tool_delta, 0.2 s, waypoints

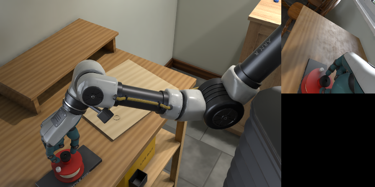R -191 641 459, 0 100 0, -81 0 -58, 18, tips 14 24 125, 15 69 126, 7 45 69, -9 41 62, -21 39 57. Camera 1548, 0 68 73, 100 -1 0

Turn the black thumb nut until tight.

R500500500500500500495t486505500i514495500m500500499r500500500l500500500
